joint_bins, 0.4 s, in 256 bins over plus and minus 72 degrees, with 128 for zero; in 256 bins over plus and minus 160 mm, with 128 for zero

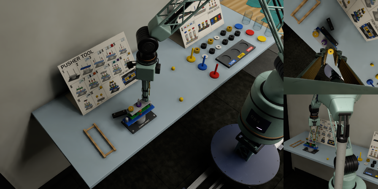R joints 36 30 108 0 42 -166, 603 -419 170, 0 0 -100, -77 -64 0, 25. Torso joints 105. Base. Camera 1187 209 1197, -42 -48 -77, -75 66 0

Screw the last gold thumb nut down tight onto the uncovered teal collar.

128 128 128 128 127 128 1 128 128 128 128
